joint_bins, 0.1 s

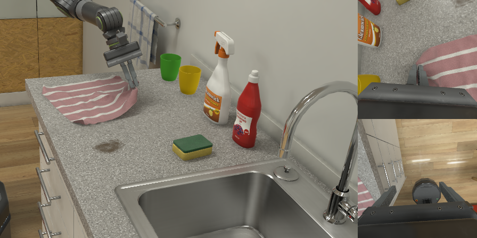R joints 69 -22 34 0 -99 34, 612 114 1051, 0 0 -100, 0 -100 0, 110. L joints 18 49 75 34 -69 -16, 573 601 986, 43 27 -86, -10 -93 -34, 4. Torso joints 855. Camera 1968 67 1643, -79 40 -46, 41 91 9

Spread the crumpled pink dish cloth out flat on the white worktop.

128 128 128 128 128 128 255 125 128 132 127 127 131 15 128
